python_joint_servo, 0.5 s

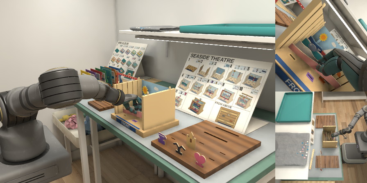R joints 81 68 86 138 -144 48 87, 502 3 65, 39 -1 -92, 92 7 39, 0, tips 13 37 102, 18 48 107, 4 48 106. Torso joints 475. Base. Camera -33 -779 445, 55 78 -29, 81 -58 -2
arm.servo_j([1.415, 1.181, 1.493, 2.405, -2.514, 0.834, 1.515])
arm.gripper.move(0.000)
arm.move_thumb(0.013, 0.037, 0.102)
arm.move_index(0.018, 0.048, 0.107)
arm.move_middle(0.004, 0.048, 0.106)
torso.move(0.475)
base.move(0.000, 0.000, 0.000)

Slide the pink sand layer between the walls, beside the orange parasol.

arm.servo_j([1.392, 1.222, 1.435, 2.400, -2.589, 0.848, 1.534])
arm.move_thumb(0.014, 0.046, 0.098)
arm.move_index(0.018, 0.037, 0.103)
arm.move_middle(0.004, 0.044, 0.104)
